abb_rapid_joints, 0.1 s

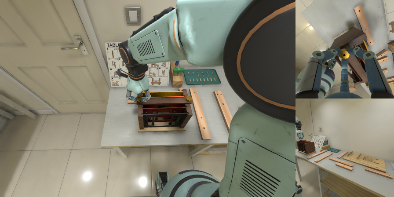R joints -36 17 107 -4 51 95, 366 268 247, 0 0 -100, 55 -83 0, 21, tips 0 -19 146, 16 9 147, -16 9 146. Torso joints 302. Base. Camera 40 213 742, 54 3 -84, 5 -100 0
MoveAbsJ [-36.3,16.7,107.3,-4.3,51.2,95.3], vmax, fine, tool0;
g_MoveTo 21.0;
Set_thumb [0.0,-19.3,146.1];
Set_index [15.8,8.5,146.6];
Set_middle [-16.1,8.7,146.3];
Set_torso [302.5];
Set_base [0.0,0.0,0.0];

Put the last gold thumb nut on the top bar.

MoveAbsJ [-36.1,16.9,107.3,-4.3,51.0,95.2], vmax, fine, tool0;
g_MoveTo 6.4;
Set_thumb [0.0,-11.4,143.0];
Set_index [9.2,3.4,143.5];
Set_middle [-9.1,3.0,142.5];
Set_base [0.0,-0.1,0.0];
